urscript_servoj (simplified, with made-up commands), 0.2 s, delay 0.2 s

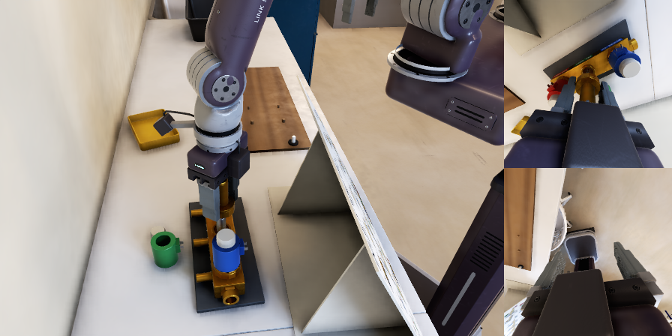R joints -6 27 17 100 0 36 6, 452 -146 217, 0 0 -100, 0 -100 0, 94. L joints 75 32 31 93 0 23 125, 158 559 119, 0 0 -100, -35 94 0, 45. Torso joints 782. Base. Camera -235 828 571, 59 -51 -63, -64 -77 2
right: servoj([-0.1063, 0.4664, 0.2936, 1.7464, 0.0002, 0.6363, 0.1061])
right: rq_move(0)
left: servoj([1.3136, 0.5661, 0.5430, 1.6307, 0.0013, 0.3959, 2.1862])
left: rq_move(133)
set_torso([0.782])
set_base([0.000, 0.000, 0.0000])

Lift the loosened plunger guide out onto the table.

right: servoj([-0.1072, 0.4669, 0.2933, 1.7456, 0.0004, 0.6367, 0.1067])
left: servoj([1.2185, 0.5338, 0.4788, 1.5945, 0.0011, 0.5337, 1.4478])
left: rq_move(163)
set_base([0.000, 0.000, -0.0002])
